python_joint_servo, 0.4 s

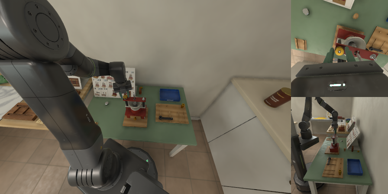R joints 60 27 100 0 53 166, 209 -386 247, 0 0 -100, -72 -70 0, 36. Torso joints 489. Base. Head -61 50. Camera -133 -69 776, 31 -56 -77, -88 -48 0
arm.servo_j([1.043, 0.467, 1.744, 0.001, 0.928, 2.899])
arm.gripper.move(0.036)
torso.move(0.489)
base.move(0.000, 0.000, 0.000)
head.move(-1.066, 0.880)

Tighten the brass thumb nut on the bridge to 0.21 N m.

arm.servo_j([1.043, 0.468, 1.743, 0.001, 0.932, 2.779])
arm.gripper.move(0.043)
